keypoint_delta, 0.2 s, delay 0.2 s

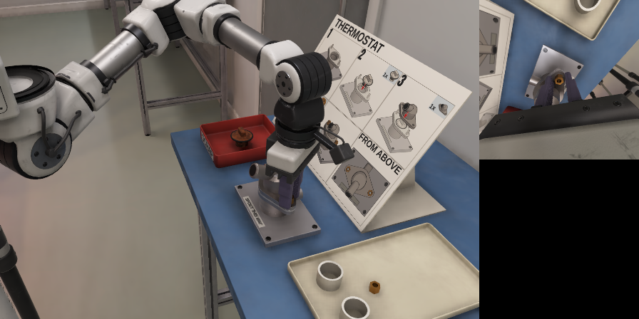R 89 485 567, -1 100 1, -52 0 -86, 23. Camera 568, 0 58 81, 100 0 0

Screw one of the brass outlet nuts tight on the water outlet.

R500500500493500488507500512
